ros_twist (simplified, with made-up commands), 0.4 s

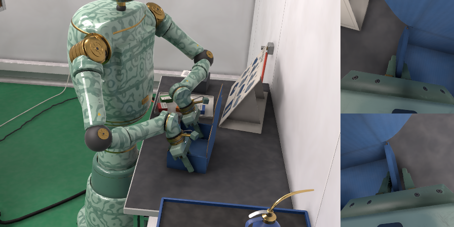R 435 -156 876, 48 8 -88, 19 -98 1, 28. L 382 75 876, 49 10 -87, 21 -98 1, 9. Base. Camera 920 -1424 1912, -36 78 -51, 90 43 3

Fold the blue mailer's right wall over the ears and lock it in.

right_twist: {linear: {x: 0.004, y: 0.002, z: 0.096}, angular: {x: -0.04, y: 0.26, z: 0.00}}
right_gripper: {position: 0.051}
left_twist: {linear: {x: 0.003, y: 0.001, z: 0.109}, angular: {x: -0.05, y: 0.27, z: -0.01}}
left_gripper: {position: 0.045}
cmd_vel: {linear: {x: 0.000, y: 0.000}, angular: {z: 0.000}}
